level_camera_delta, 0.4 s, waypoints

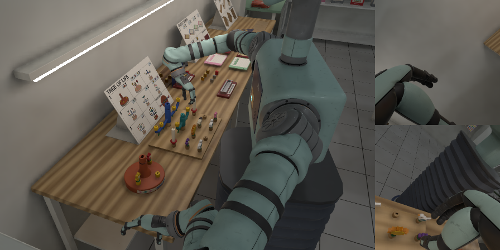R 6 703 1134, 1 100 0, 63 -1 -78, 30, tips 12 18 105, 18 61 106, 3 61 106. L -120 719 460, -42 91 5, 90 42 -10, 81, tips 13 10 103, 18 -89 104, 3 -90 105. Base. Camera 925, 0 60 80, 100 0 0

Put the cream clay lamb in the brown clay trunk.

R554570562500446501501t500499500 B500500500
